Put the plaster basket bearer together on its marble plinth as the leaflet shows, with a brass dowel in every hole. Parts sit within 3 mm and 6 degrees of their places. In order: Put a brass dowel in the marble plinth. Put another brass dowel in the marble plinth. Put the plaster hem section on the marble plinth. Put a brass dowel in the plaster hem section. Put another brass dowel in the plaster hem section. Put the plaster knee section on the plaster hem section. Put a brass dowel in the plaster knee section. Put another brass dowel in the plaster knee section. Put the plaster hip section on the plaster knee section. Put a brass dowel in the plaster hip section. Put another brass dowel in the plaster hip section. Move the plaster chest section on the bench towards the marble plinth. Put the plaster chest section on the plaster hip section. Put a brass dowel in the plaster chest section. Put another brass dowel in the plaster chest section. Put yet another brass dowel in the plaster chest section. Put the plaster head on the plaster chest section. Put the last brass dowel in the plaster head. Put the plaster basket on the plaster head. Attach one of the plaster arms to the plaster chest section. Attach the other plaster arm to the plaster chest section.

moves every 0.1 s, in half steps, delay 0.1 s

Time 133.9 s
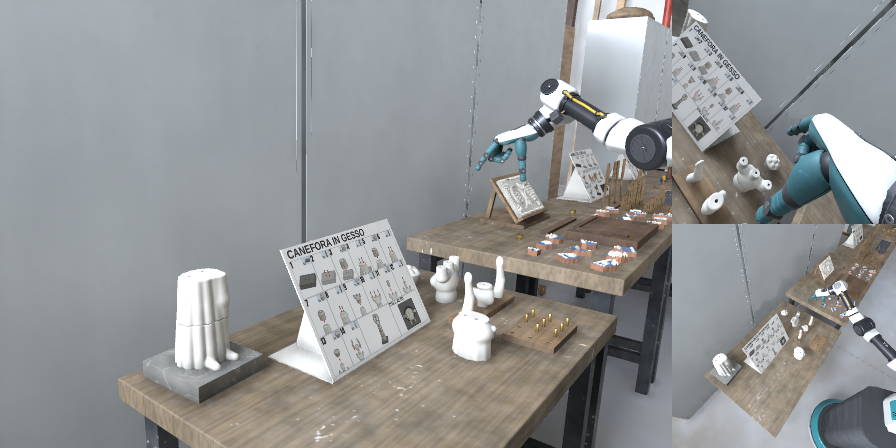C513 R611547611482598506406481527072t515488623i516606623m506543574r490540567l479539560e667520530

R503560482494506494500
R503568480493508492500t500513500i500487500
R503570476493508492500t499511500i499488500
R504572474494508492500t499513500i499487500
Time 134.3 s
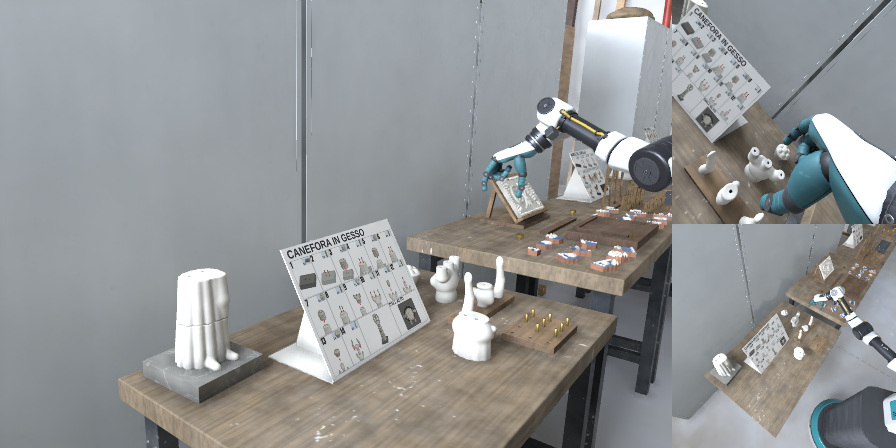C513 R612558609486599503406486531051t515500624i516588625m506543574r490540567l479539560e670530529

R506572472496508492500t500513500i500488500
R508570472496508494500t500511500i500488500
R510568473496508494500t500510500i500495500
R510568471496510496500t500509500i500495500
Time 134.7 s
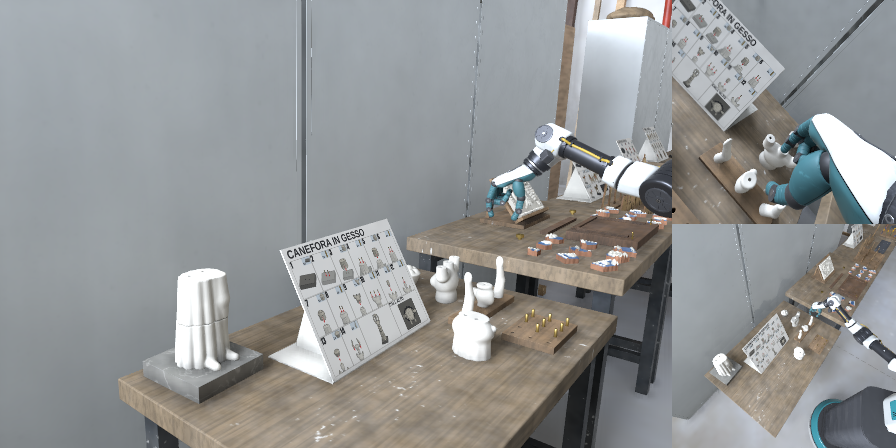C513 R613573605492600500407493537028t515515624i515573625m506543574r490540567l479539560e676542528

R510568469498510496500t500509500i500496500
R512568467498508496500t501504499i501491498m500500499r500500499l500500499
R514566465498508496500t500502500i500497500m500501500
R514564461498508494500t501506499i501493499m500500499
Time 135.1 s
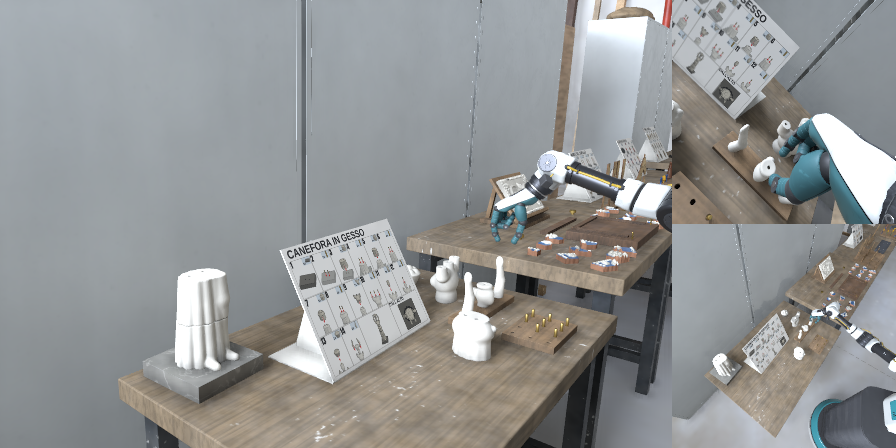C513 R615590598496600498410497543014t515525624i516565625m506543574r490540566l479539559e684552525

R517562459500508494500t501516496i502486496m500500497r500500497l500501498
R519560459500506496500t500502500i500498500m500500501r500501500l500500501
R521560457500506496500t499496501i498507501r500500501l500500501
R523560457502508496500i498511503m500500502
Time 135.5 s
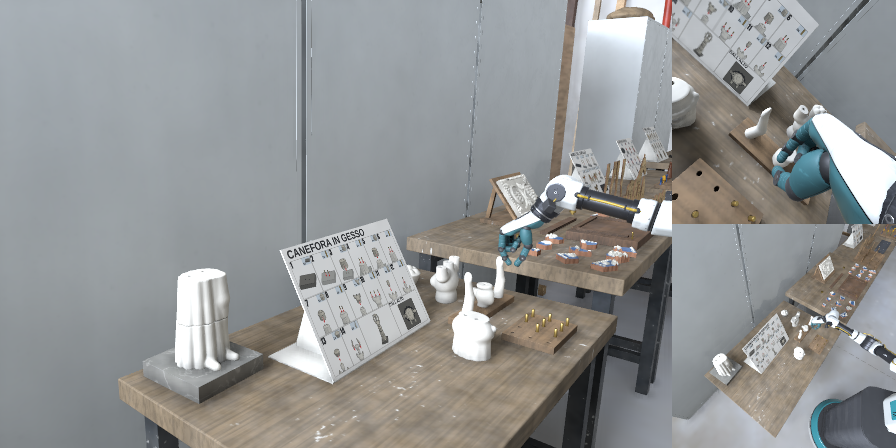C513 R618604590500600498412501548002t515533623i516558624m506543573r490540565l478539559e694560522

R527558456502508498500i499506501
R529556454502508498500
R529552454502506500500
R529552452500506500500
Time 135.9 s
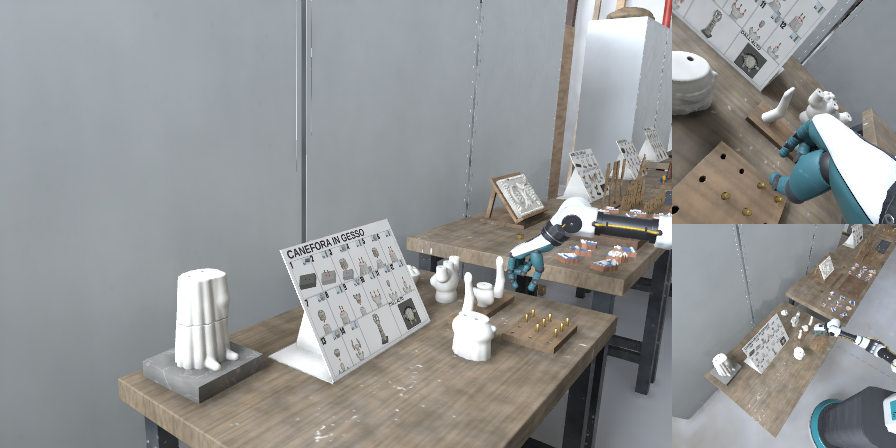C513 R624617582502600500415501553013t515527624i515566625m506544574r490540566l478539560e705565518

R529552450500506502500
R527550452
R520550463500502502500
R511548479
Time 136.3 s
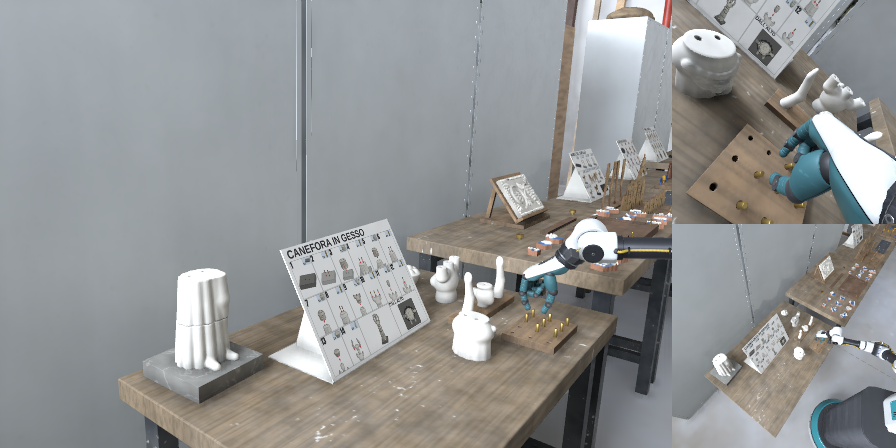C513 R630628572500600500417500556013t515527624i515566625m506544574r490540566l478539560e715568514

R505546490
R500538496
R500522498
hold
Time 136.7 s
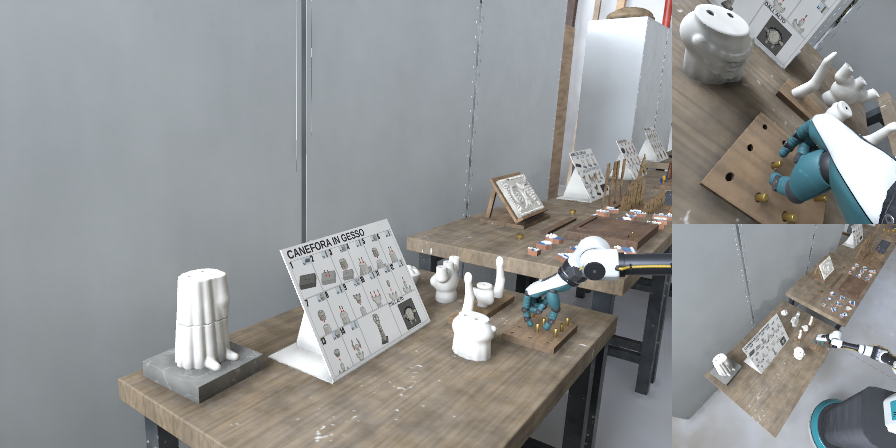C513 R631636571500600500417500556013t515527624i515566625m506544574r490540566l478539560e714573509

hold
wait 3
R498498500
hold
R498496500
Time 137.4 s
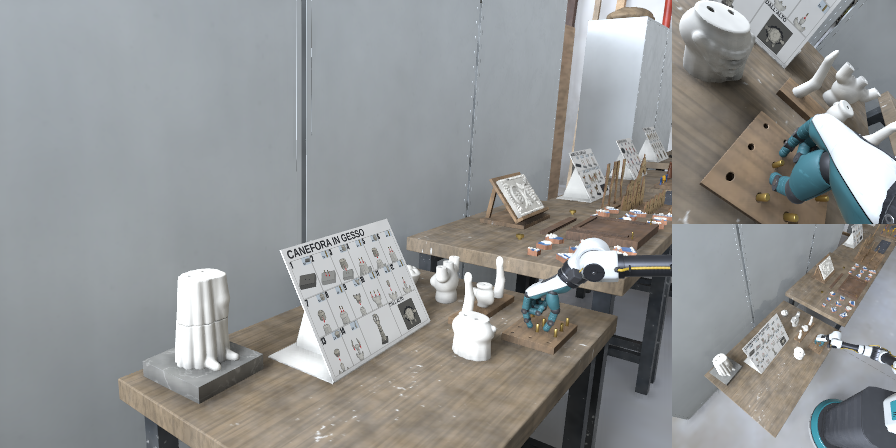C513 R630637571500600500417500556013t515527624i515566625m506544574r490540566l478539560e713573509

hold
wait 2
Rt500505500i500495500
hold
Ri500495500
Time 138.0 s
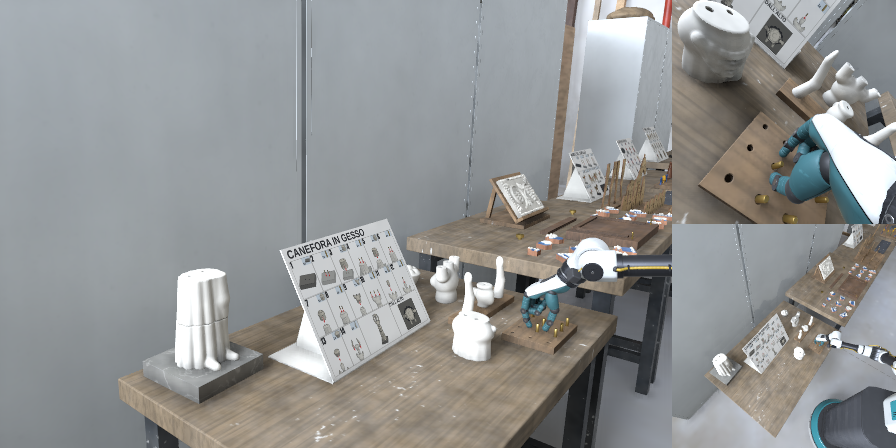C513 R630637571500600500417500556012t515528624i515565625m506544574r490540566l478539560e712573509

Rt501504500i501495500
Rt500503500i500495500
Rt500503500i501495500
Rt500504500i501494500
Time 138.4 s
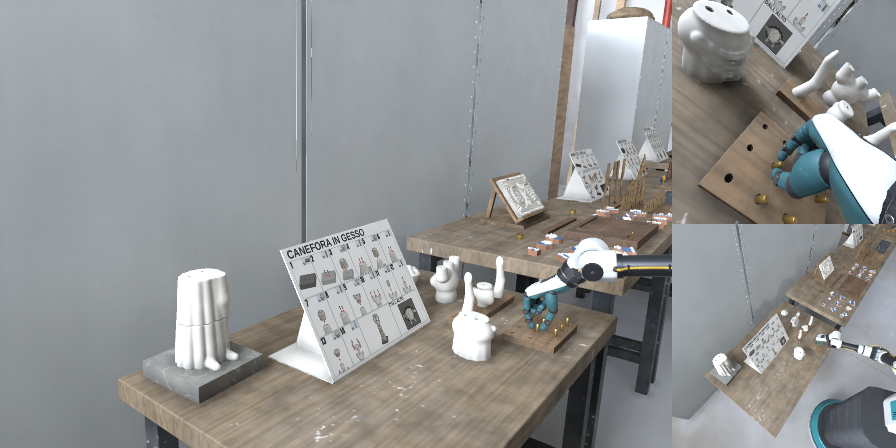C513 R630637571500600500417500556004t515533624i516559626m506543574r490540566l478539560e713573509

Rt500504500i501494500
Rt500501500i500497500
Rt501504499i501495498m500500499r500500499l501500499
Rt501508497i501491496m500500497r500500497l501500497
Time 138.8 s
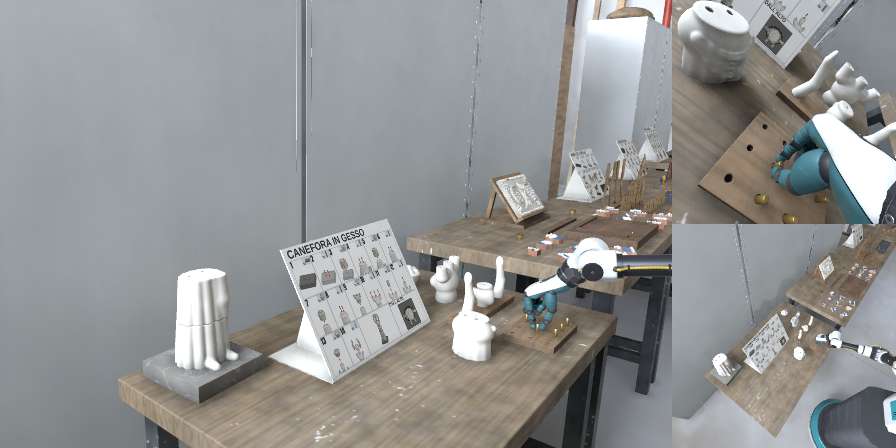C513 R630637571500600500417500556000t515535625i516555627m506543574r490540566l478539560e713573509

Rt501511496i501491496
Rt501512496i501493496m500500497r500500497
Rt501511497i501494497m500500497r500500497l501501497
Rt501511496m500500497
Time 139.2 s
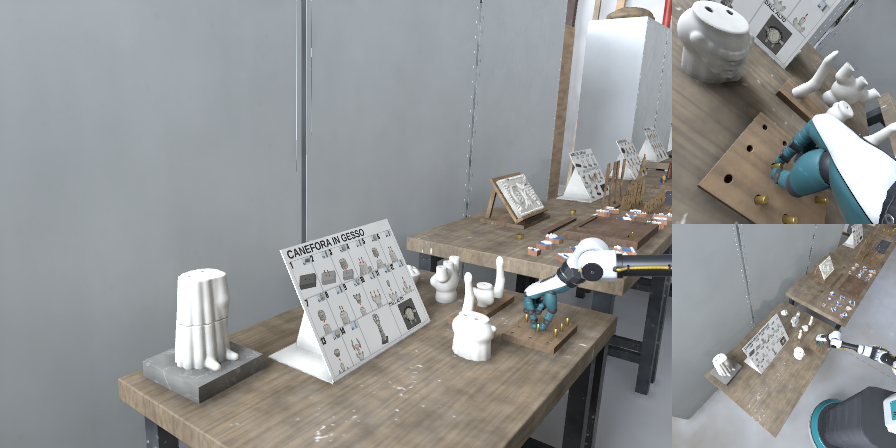C513 R630637571500600500417500556000t515535624i516552626m506543571r490540563l479539557e712573509

Rt501509497m500500497r500500497
R500496498i502490496m500500497r500501497l500500498
hold
R500484498m500500497r500501497l500500498
